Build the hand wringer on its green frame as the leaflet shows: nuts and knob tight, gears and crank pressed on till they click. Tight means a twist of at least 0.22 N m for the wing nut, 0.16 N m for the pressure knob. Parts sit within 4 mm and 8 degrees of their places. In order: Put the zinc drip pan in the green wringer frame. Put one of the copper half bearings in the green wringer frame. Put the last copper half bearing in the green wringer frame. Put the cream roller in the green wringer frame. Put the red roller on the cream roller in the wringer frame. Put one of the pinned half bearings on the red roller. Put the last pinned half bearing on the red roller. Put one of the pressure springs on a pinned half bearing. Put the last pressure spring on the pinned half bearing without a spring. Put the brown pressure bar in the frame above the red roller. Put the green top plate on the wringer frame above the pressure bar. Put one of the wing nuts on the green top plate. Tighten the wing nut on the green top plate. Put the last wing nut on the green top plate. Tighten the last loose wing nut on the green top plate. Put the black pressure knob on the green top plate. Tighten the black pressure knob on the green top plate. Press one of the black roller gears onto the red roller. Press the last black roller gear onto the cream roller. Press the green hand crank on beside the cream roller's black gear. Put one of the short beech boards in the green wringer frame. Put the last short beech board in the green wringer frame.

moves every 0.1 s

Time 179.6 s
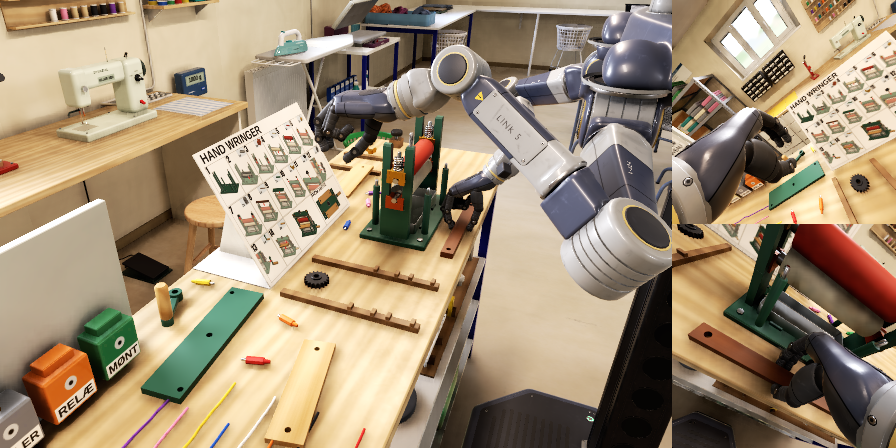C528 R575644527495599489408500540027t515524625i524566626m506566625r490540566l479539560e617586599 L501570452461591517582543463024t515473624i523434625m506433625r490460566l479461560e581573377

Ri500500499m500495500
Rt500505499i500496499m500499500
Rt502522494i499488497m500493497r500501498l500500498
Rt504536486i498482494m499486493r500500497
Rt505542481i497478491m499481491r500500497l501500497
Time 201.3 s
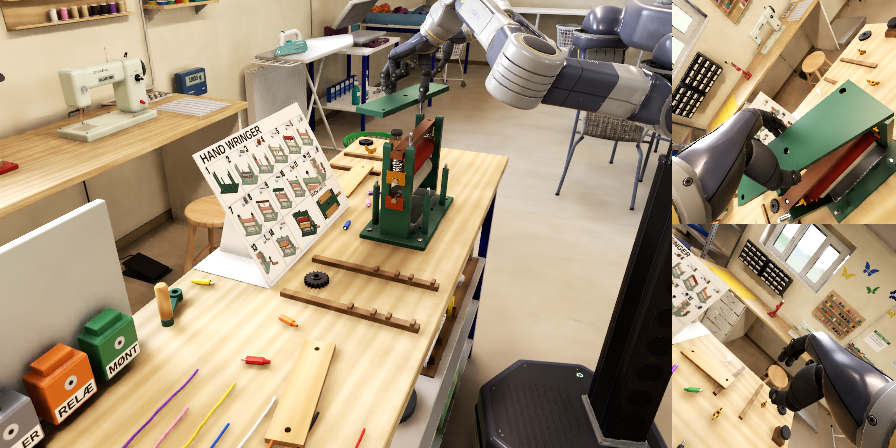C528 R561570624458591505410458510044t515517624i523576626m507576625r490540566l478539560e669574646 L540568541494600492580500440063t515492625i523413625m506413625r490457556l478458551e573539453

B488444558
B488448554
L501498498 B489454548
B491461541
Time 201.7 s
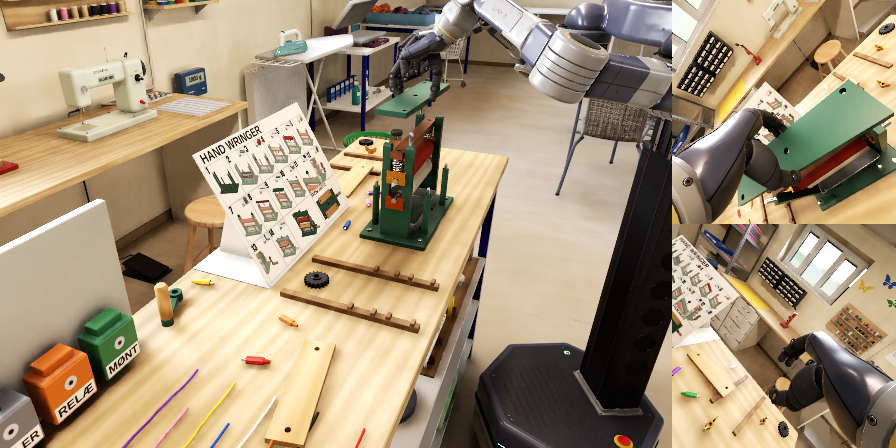C528 R552570627458591498409458495044t515517624i523576626m507576625r490540566l478539560e655574666 L546568542496599491588500453063t515492625i523413625m506413625r490457556l478458551e593539460

B493470531
B494480521
B497490511
hold
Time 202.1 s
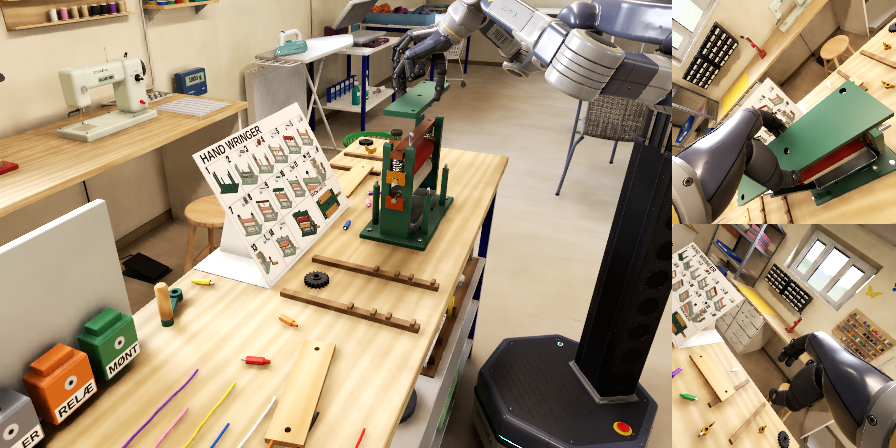C528 R549570627458591495410458490044t515517624i523576626m507576625r490540566l478539560e648574674 L547568542496600491591500458063t515492625i523413625m506413625r490457556l478458551e602539464

hold
hold
hold
hold
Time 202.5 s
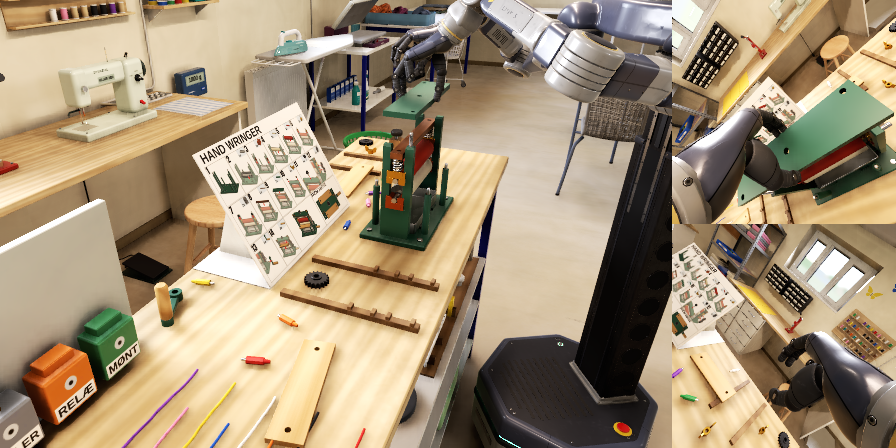C528 R549570627458591496410458490044t515517624i523576626m507576625r490540566l478539560e649574674 L547568541496600491591500458063t515492625i523413625m506413625r490457556l478458551e601539464

hold
hold
hold
L501499498
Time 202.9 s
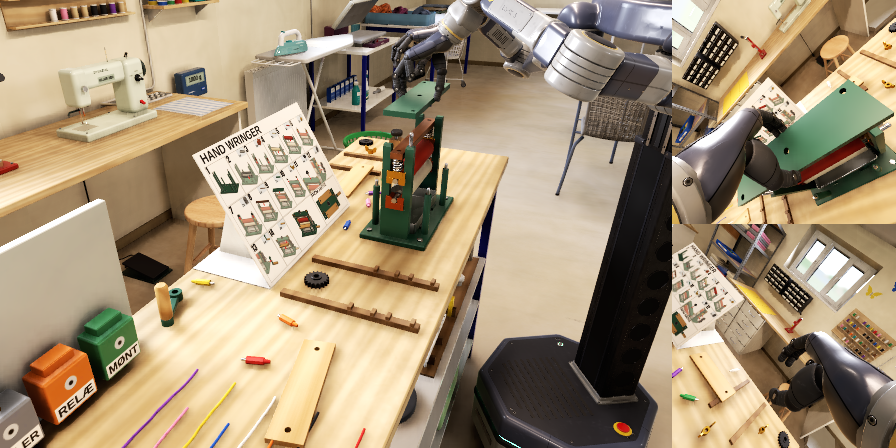C528 R549570627458591495410458490044t515517624i523576626m507576625r490540566l478539560e649574674 L547568542496600491591500458063t515492625i523413625m506413625r490457556l478458551e601538464

L500508500
R502499500 L500516501
L500513500
L501505498
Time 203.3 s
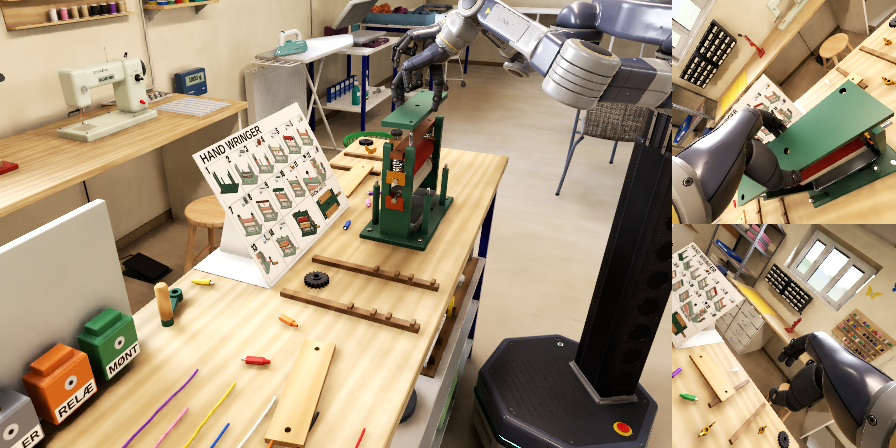C528 R549570627458591495410458490044t515517624i523576626m507576625r490540566l478539560e649574674 L547575542496600491591499458063t515492625i523413625m506413625r490457556l478458551e601542464

hold
Lt504456489
hold
hold
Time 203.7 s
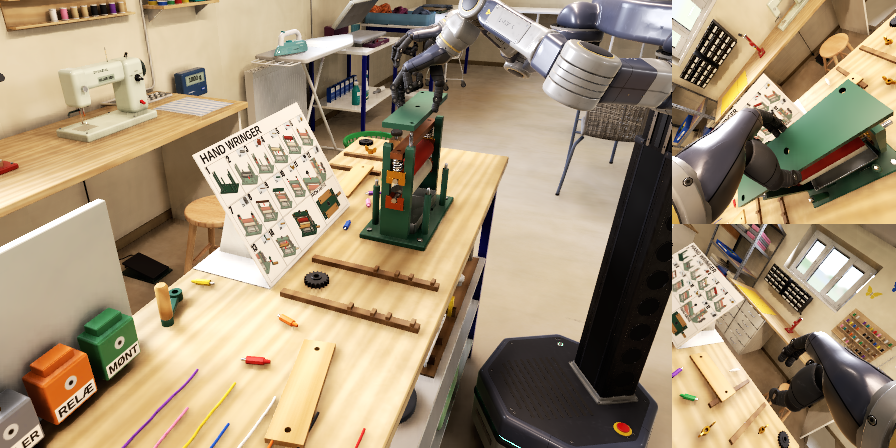C528 R550570627458591495410458490044t515517624i523576626m507576625r490540566l478539560e649574674 L547575542496600491591500458063t515492625i523413625m506413625r490457556l478458551e601542464

hold
hold
L501498499
L501499498
hold
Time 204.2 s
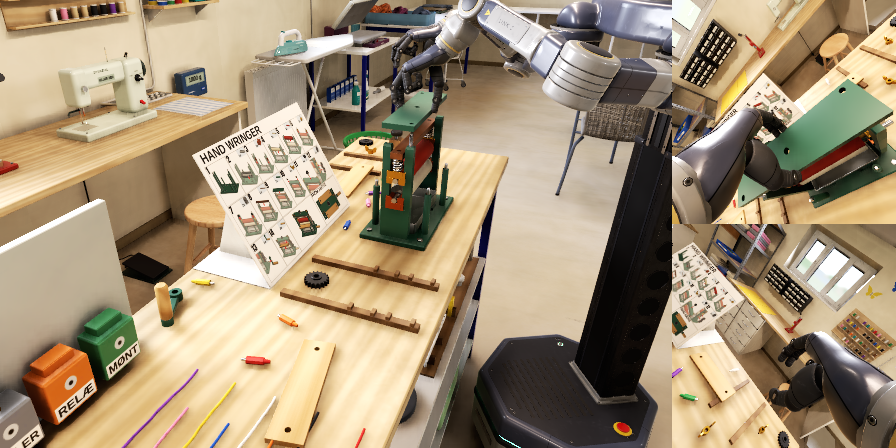C528 R549570627458591495410458490044t515517624i523576626m507576625r490540566l478539560e649574674 L546575542496600491591500458063t515492625i523413625m506414625r490457556l478458551e601542464

hold
L502497499
hold
L502498500
L503500501499500501500
L503501501
L502501500
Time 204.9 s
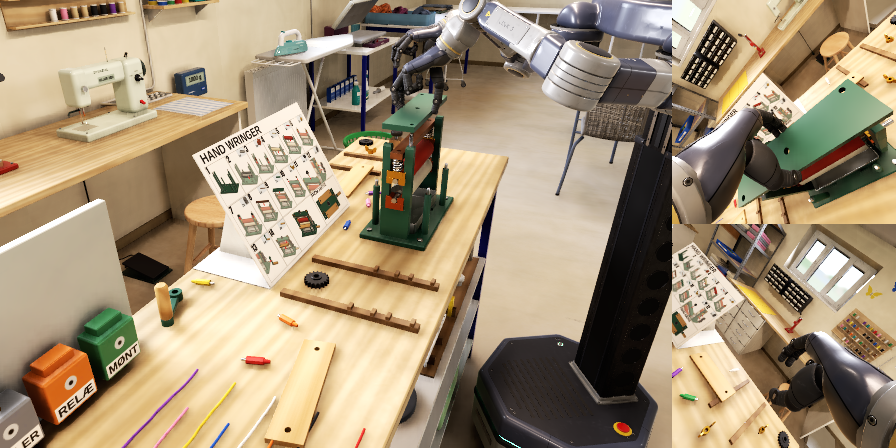C528 R549570627458591495410458490044t515517624i523576626m507576625r490540566l478539560e649574674 L547576542496599490591500458063t515492625i523413625m506414625r490457556l478458551e601542464

L502500500
hold
hold
hold
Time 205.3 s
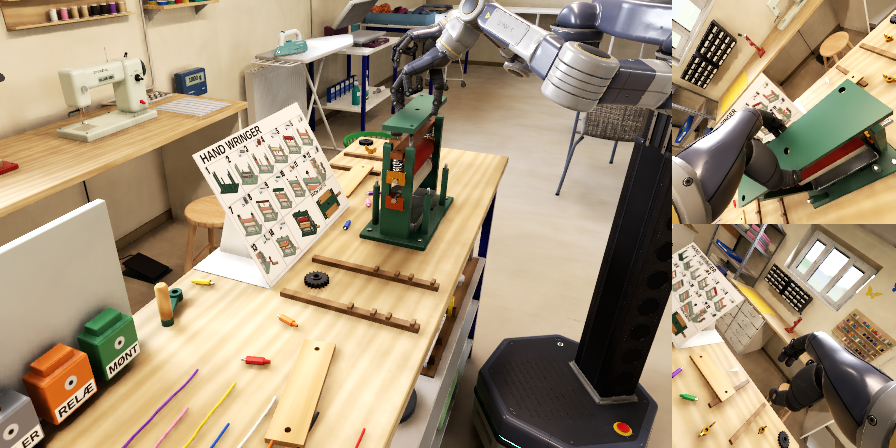C528 R549570627458591495410458490044t515517624i523576626m507576625r490540566l478539560e649574674 L547577542496599490591500458063t516492625i523413625m506414625r490457556l478458551e600543464

L502499499
L502501499t502456489
L501503499
L501502499
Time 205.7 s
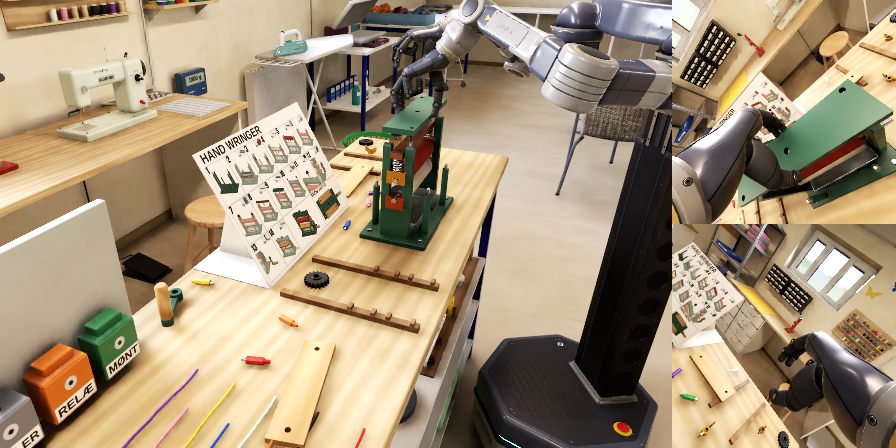C528 R549570627458591495410458490044t515517624i523576626m507576625r490540566l478539560e649574674 L547578542496599490591500458063t515492625i523413625m506414625r490457556l478458551e600544464

hold
hold
hold
L502502499
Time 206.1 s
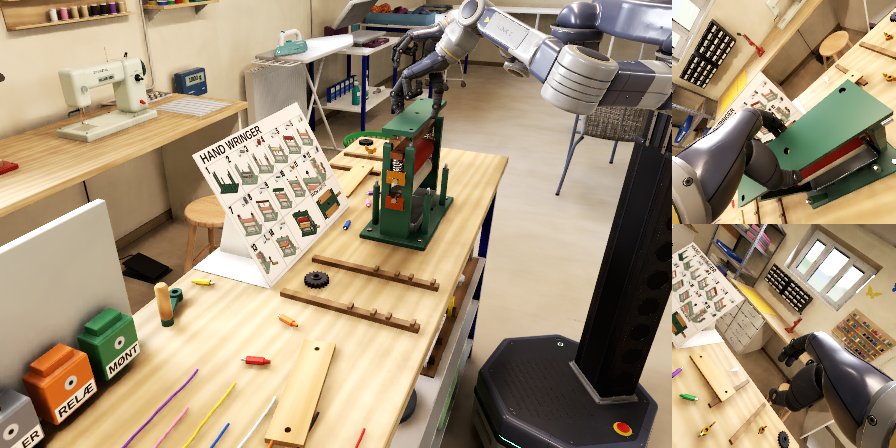C528 R549570627458591495410458490044t515517624i523576626m507576625r490540566l478539560e649574674 L547579542496599490591500458063t515492625i523413625m506414625r490457556l478458551e600544464

L502506499e500502499
L502508498e500503499
L501508499e500504499
L502507499e500504499
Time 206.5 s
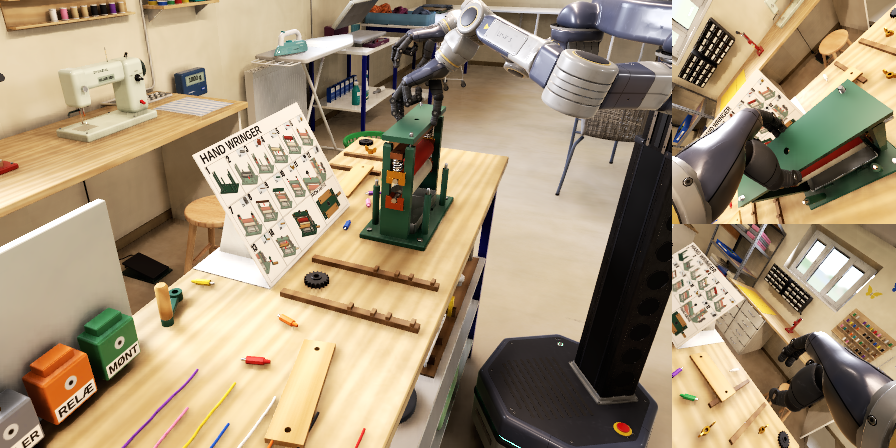C528 R549570627458591495410458490044t515517624i523576626m507576625r490540566l478539560e649574674 L547583542496599490591500458063t515492625i523413625m506414625r490457556l478458551e600546463

L502504499e500503499
L502501499e499503501
Lt501456489m500524495e499500502
hold
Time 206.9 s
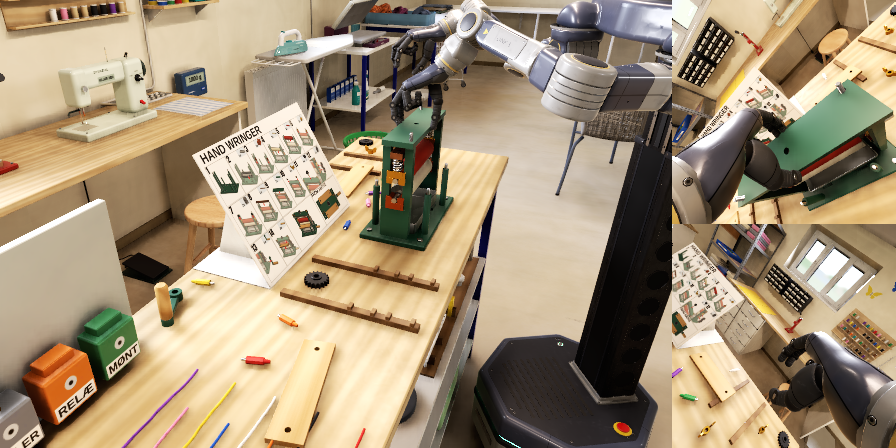C528 R549570627458591495410458490044t515517624i523576626m507576625r490540566l478539560e649574674 L547585542496599490591500458063t515492625i523413625m506414625r490457556l478458551e600547463

hold
R495517510502495497500t500505500i500494500m500495500 L501499499t500477497i500512499m500512498
R488534521503490493500 Lt501500500i500501500m499500500
R485540526503488491500t500505500 Lt500501500i500498500m500499500
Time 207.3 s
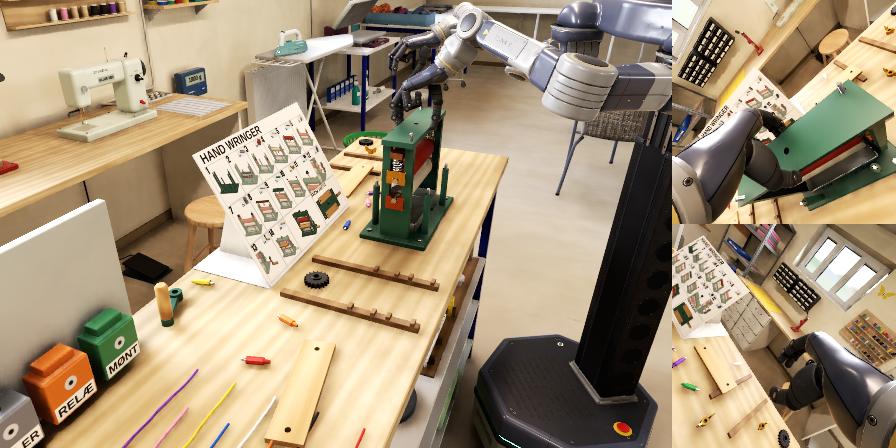C528 R547578632463593495409463483036t515521624i524572626m507573625r490540566l478539560e650577673 L547585542495599490591500458065t515493625i523413625m506413626r490457556l478458551e600547463

R485540525504488492500t500504499i500497499r500500499l500500499 L502497499t500502500i499497500m500497500
R485540524504488492500t501512498i500494499m500495499r500500497l501501498e490507497 L502485499t500502500i500496500m500496500
R486540524504488492500t500502500i500499500m500499500r500500499l501500500e485504497 L502474496500499500500t500509499i500493500m500493500r500501502l500501501
R486540525504488492500t500497501i500502501r500500501l500500501e481503496 L505473484501497501500t500512499i500491500m500489499r500503503l500502505
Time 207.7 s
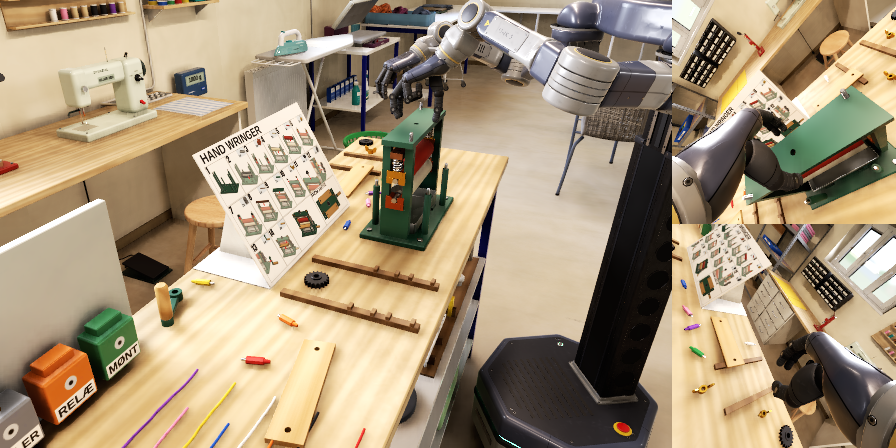C528 R540596643477597494410477464023t516529623i524567625m507569624r490540564l479539559e645581671 L547579542495599490591500459075t515498624i523408625m506408626r490457556l478459551e601544463

R485539525504488492500t499494501e477502495 L508479470502496503500t500508500i500493500m500493500r500502506l500501504
R485539524504488492500i500502500e473500494 L511487459502494505500t500502500i500499500m500498500r500501504l501502504
R486539523504488492500e470498493 L513494452502493506500l501501504
R487536523504489493500 L513497450503493506500t500498500r500500502l501501504
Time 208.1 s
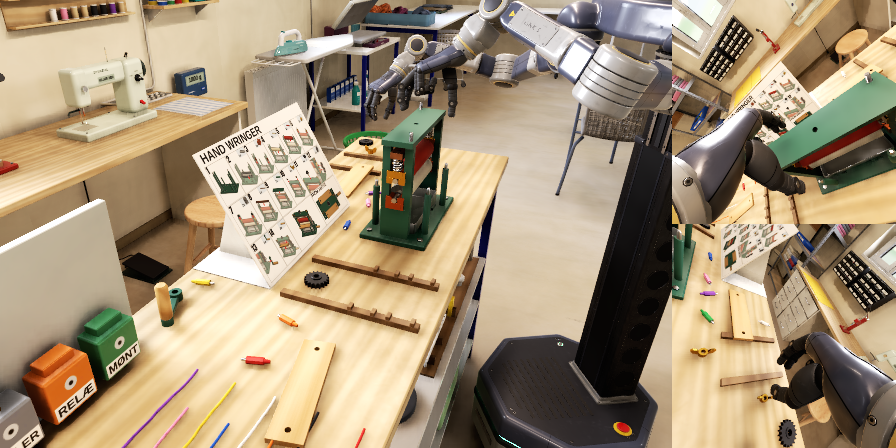C528 R533615655491600496416490447032t515523624i524570625m507570625r490540566l478539560e634581669 L551573526489599492594508467087t515505624i523403625m506402626r490459562l479461556e610543449

R488532521504491494500 L513498450503492506500i501500500e535509463
R492522514503494496500 L514497451502492506500r500500502e538510465
R497512508502496498500 L514497451502493506500r500500502e540513469
R499506504501498499500 L514497451503493505500e542516472
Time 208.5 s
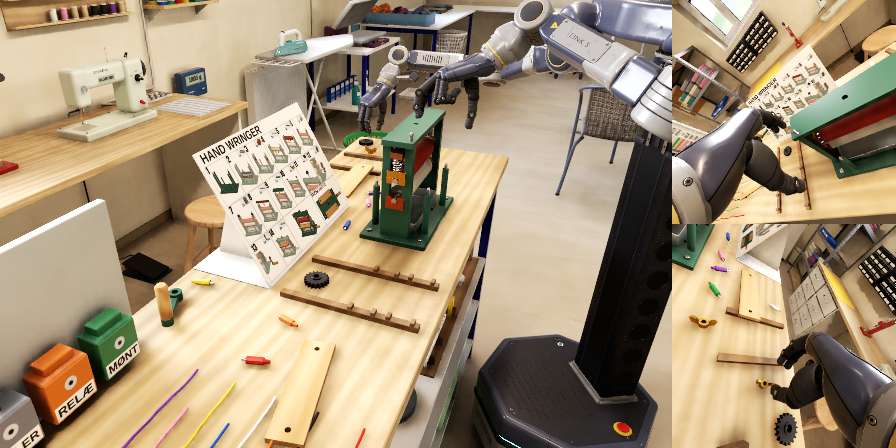C528 R530626662498600499422498437032t515523624i524570625m507570625r490540566l478539560e624580665 L556572504480598495596519478086t515504624i524403625m506402626r490460564l479461559e628548433

R499504502501499499500 L514497450503492505500r500500502e544516476
R499504502501499499500 L513498450502492506500e545518480
R499503502e495499497 L512498451502492506500e545520485
R500502501 L512497452502493506500e544521489
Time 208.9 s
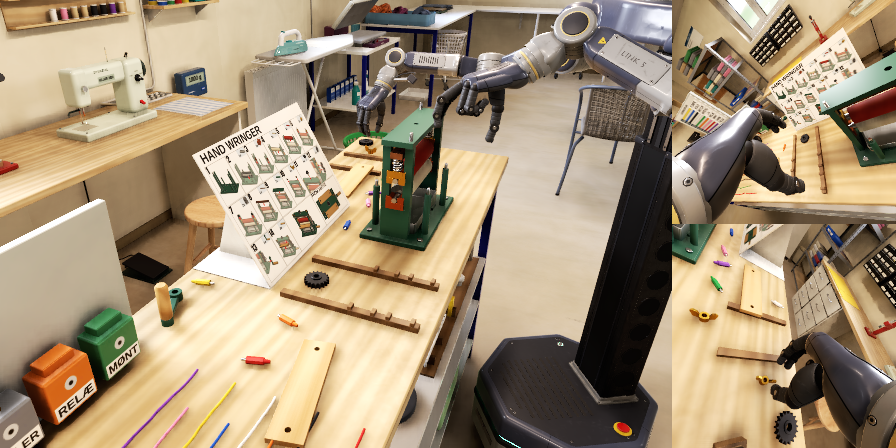C528 R529628663500600500423500436032t515523624i524570625m507570625r490540566l478539560e622580664 L561570482472596496596528491086t515504624i524403625m506402626r490460566l479461559e648556424

R501503501 L513497451502493506500e544523493
L514497451503492506500e543522497
L513498452503492506500e539521501
L513498452502492506500e538522503
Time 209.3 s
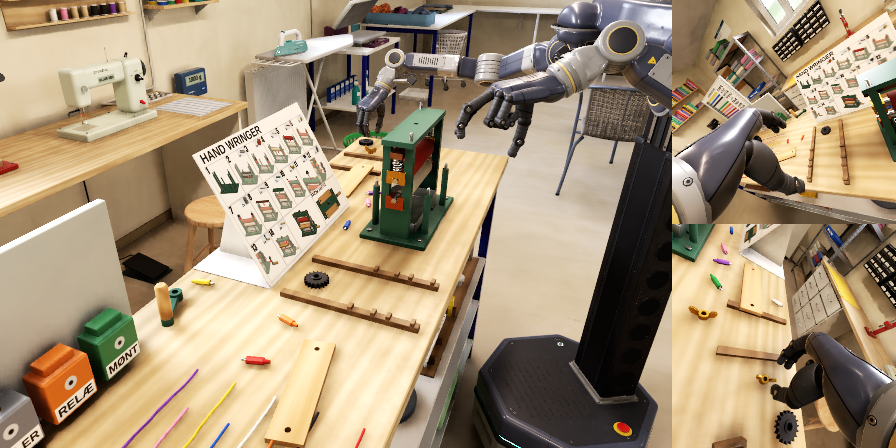C528 R529629663500600500423500436032t515523624i524570625m507570625r490540566l478539560e621580664 L566569460463593496593537503086t515504624i524403625m506402626r490460566l479461559e668566423

L512498454502493506500e532519506
L508499472502496503500
L503499491
hold
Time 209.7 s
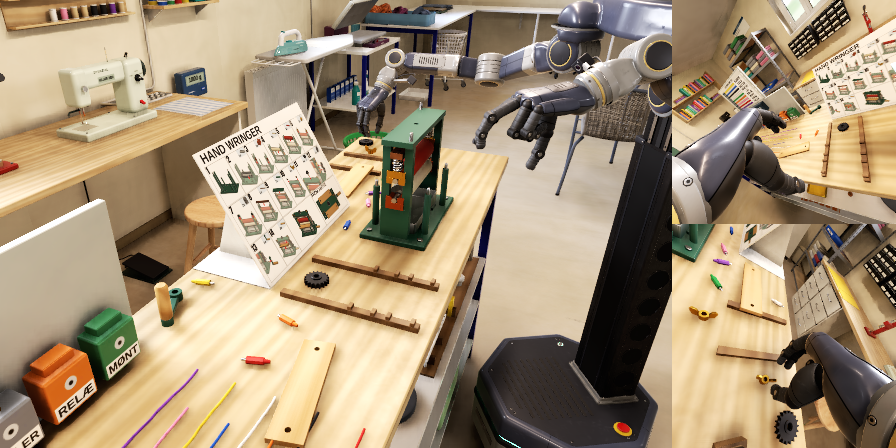C528 R529629663500600500423500436032t515523624i524570625m507570625r490540566l478539560e621580664 L569569447458591496590542511086t515504624i524403625m506402626r490460566l479461559e677572424

hold
hold
hold
L502500500
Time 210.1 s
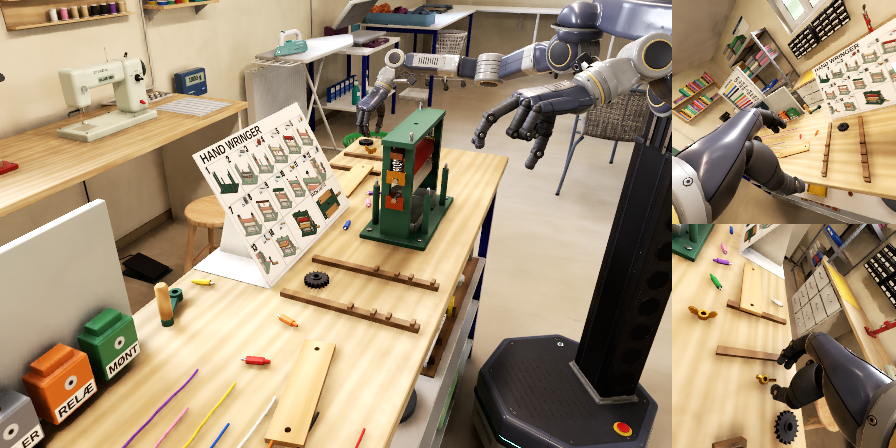C528 R529629663500600500423500436032t515523624i524570625m507570625r490540566l478539560e621580664 L569569448459591496590542510086t515504624i524403625m506402626r490460566l479461559e677571424

R502498499 L501500501
L501500501
hold
hold
R501515500500499500500
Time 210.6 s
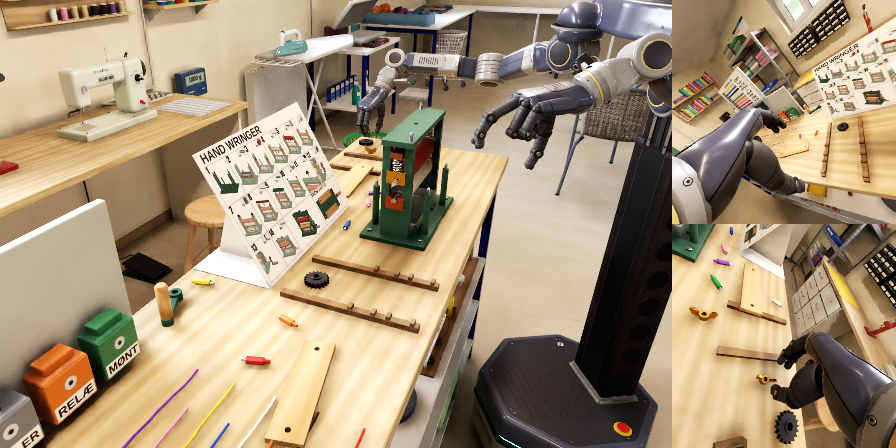C528 R529629663500600500423500436032t515523624i524570625m507570625r490540566l478539560e622580664 L569569448459591496590542510086t515504624i524403625m506402626r490460566l479461559e677572424

R500529500500498500500
R500530500
R500524500
R501517500
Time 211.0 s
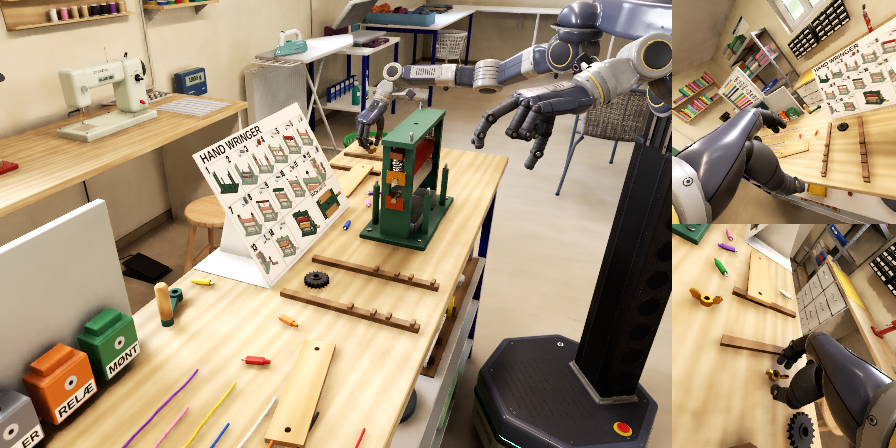C528 R529641663500600500424500435032t515523624i524570625m507570625r490540566l478539560e620585661 L569569448459591496590542510086t515504624i524403625m506402626r490460566l479461559e677572424

R502511499
R501505499
hold
R501499500
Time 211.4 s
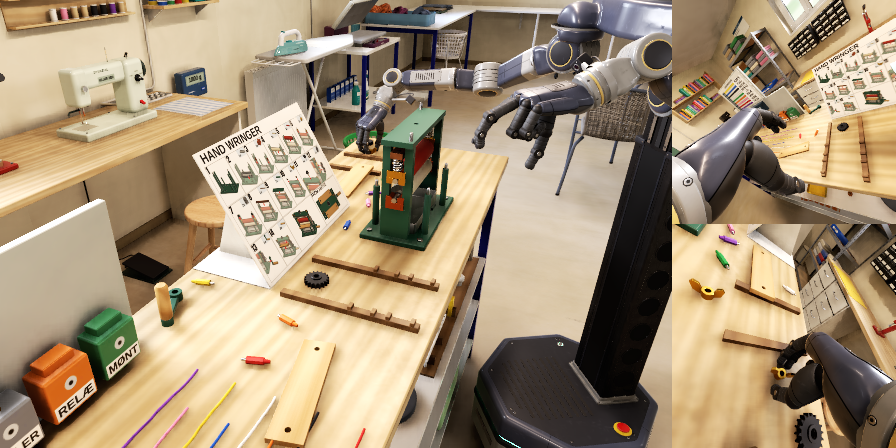C528 R529644663500600500424500435032t515523624i524570625m507570625r490540566l478539560e619586660 L569569448459591496590542510086t515504624i524403625m506402626r490460566l479461559e677572424

hold
Rt500505500i500496500m500497500
Ri500495500m500496500
Rt500505500i500495500m500496500
Rt500504500i500495500m500496500
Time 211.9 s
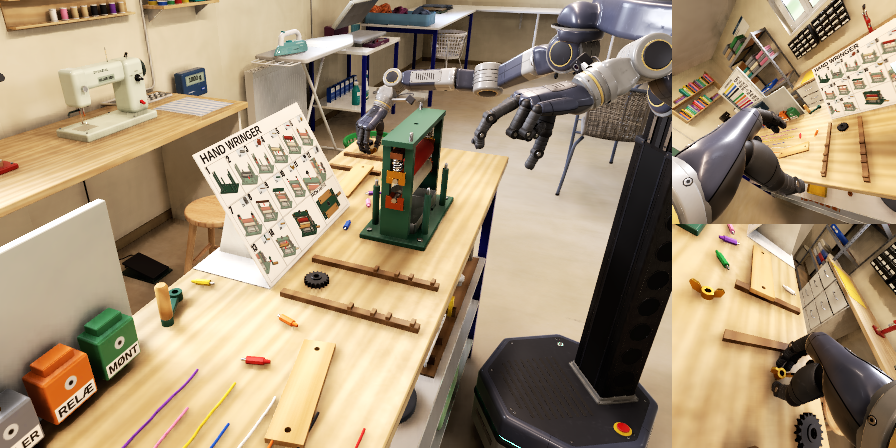C528 R529644663500600500424500435022t515528624i524565625m506566625r490540566l478539560e619586660 L569569448459591496590542510086t515504624i524403625m506402626r490460566l479461559e677572424

Rt500504500i500495500m500496500
Rt500504500i500495500m500496500
Rt500504500i500494500m500496500
Rt500504500i500494500m500496500
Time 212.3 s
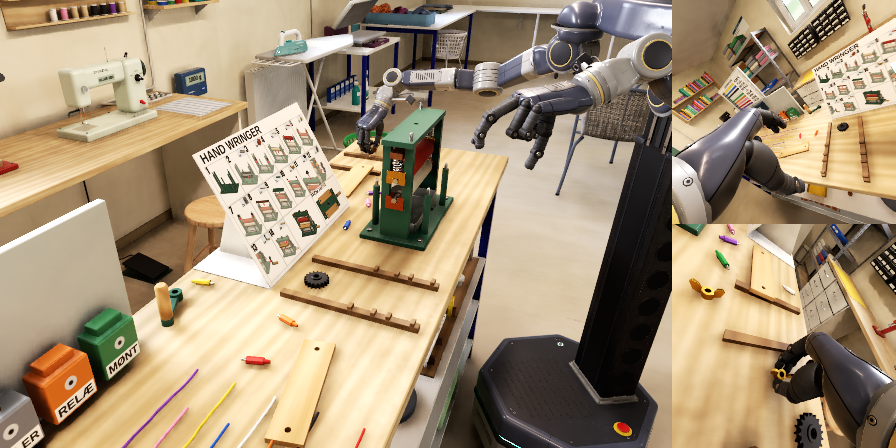C528 R529644663500600500424500435012t515533625i524559626m506561625r490540566l478539560e619586660 L569569448459591496590542510086t515504624i524403625m506402626r490460566l479461559e677572424

Rt500504500i500496500m500496500
Rt500501499i500498499m499500500
Rt501507498i499495498m500498499r500500499l501500499
Rt501514495i498493497m500495497r500500497l501500497
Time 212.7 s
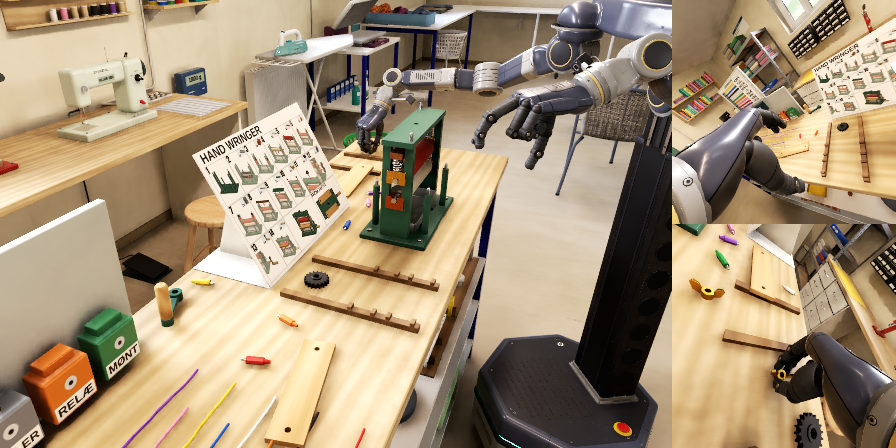C528 R529644663500600500424500435010t515533624i524557626m506560625r490540566l479539559e619586660 L569569448459591496590542510086t515504624i524403625m506402626r490460566l479461559e677572424

Rt502518494i498491497m500492497
Rr500500497l501500497
Ri498491497r500500497l501500497
Rt502513496i498492497m499494497
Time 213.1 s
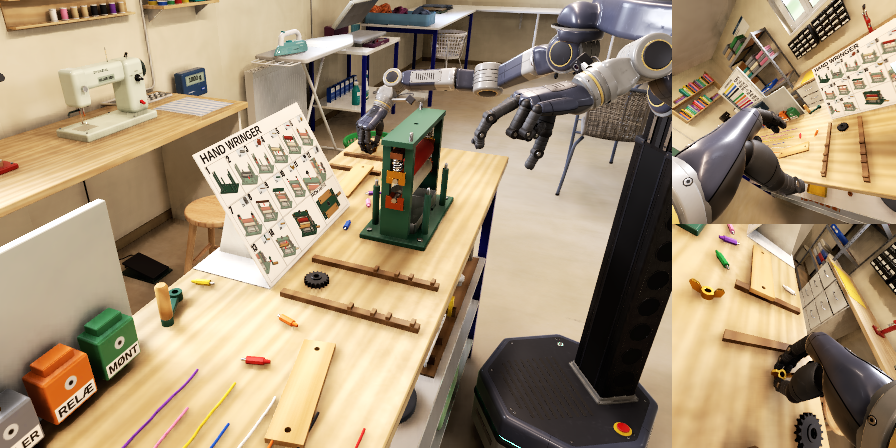C528 R529644663500600500424500435008t515535624i524557626m506560625r490540561l479539555e619586660 L569569448459591496590542510086t515504624i524403625m506402626r490460566l479461559e677572424

Rt502511497i499493498m500495498r500500497l500500498
Rr500501497l500500498
Rl500500498
Rr500501498l500501498
